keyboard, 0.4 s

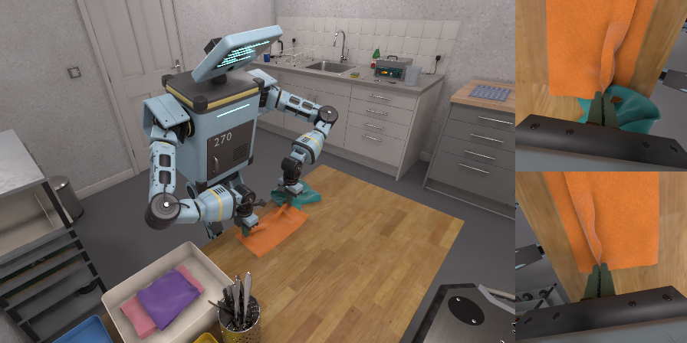R -88 857 852, -3 100 4, 68 5 -73, 2. L 113 849 1041, -3 100 4, -68 -5 73, 2. Base. Camera 1651, -2 54 84, 100 4 0

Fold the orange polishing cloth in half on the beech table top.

R> f1 x1 L> f1 w1 x2
